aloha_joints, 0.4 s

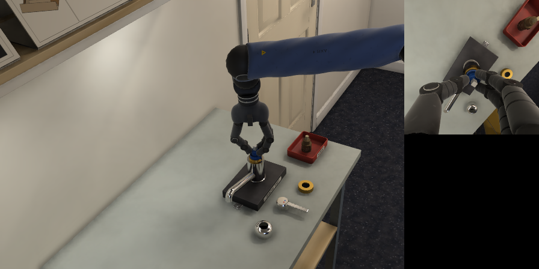R joints 134 25 -133 87 -75 40 -91, 835 -249 1013, -3 -4 -100, -62 -78 5, 10, tips 0 -16 175, 15 16 177, -15 18 177. Torso joints 479. Camera -25 416 1896, 70 -39 -60, -56 -82 -10
[2.347, 0.440, -2.323, 1.522, -1.315, 0.699, -1.582, 0.07, 0.000, -0.016, 0.175, 0.015, 0.016, 0.177, -0.015, 0.018, 0.177, 0.479]

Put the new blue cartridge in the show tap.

[2.336, 0.445, -2.320, 1.531, -1.306, 0.684, -1.571, 0.00, 0.000, 0.004, 0.166, 0.015, 0.000, 0.170, -0.015, 0.000, 0.170, 0.479]
